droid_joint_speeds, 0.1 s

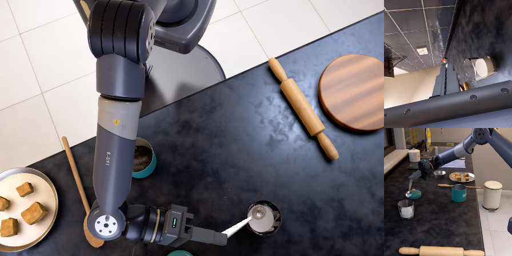R joints 79 66 52 -101 -82 -38, 388 -562 164, 96 15 -23, -19 -22 -96, 1. Torso joints 530. Camera 334 -581 899, -10 28 -95, 94 34 0

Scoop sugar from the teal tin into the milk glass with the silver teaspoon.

[-0.18, -0.27, 0.15, -0.39, 0.45, -0.20, 1.00, 0.000]
